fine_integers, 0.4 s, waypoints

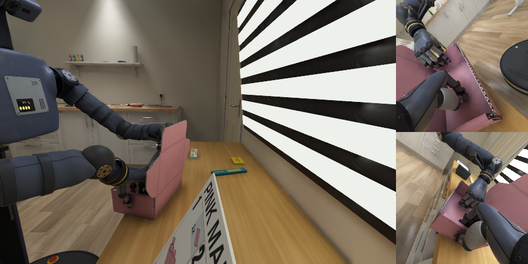R 467 -95 50, 5 17 -98, 28 94 18, 11, tips 16 25 124, 22 50 126, 4 51 126, -12 56 120, -27 61 109. L 500 44 16, 1 -1 -100, 26 97 -1, 0, tips 15 -43 123, 21 -49 125, 7 -47 124, -13 -51 121, -28 -53 109. Base. Camera 653 -605 376, 1 98 -22, 100 -1 2
46687,-9465,4994,4501,30686,2739,1072,1587,2464,12400,2170,5019,12562,401,5054,12612,-1231,5641,12005,-2697,6141,10869,50048,4437,1644,4035,31064,-139,0,1488,-4342,12325,2118,-4850,12471,713,-4720,12354,-1266,-5106,12146,-2790,-5288,10923,0,0,0

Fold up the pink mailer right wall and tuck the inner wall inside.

46829,-9186,4578,4533,30787,2570,52,1971,6191,10747,1766,2471,11192,521,3569,11857,-1231,5341,12009,-2702,6113,10870,49882,4657,444,3910,31172,-24,0,2072,-8063,10064,1825,-2828,11349,491,-3931,11973,-1266,-5099,12147,-2781,-5284,10924,-14,-6,-1
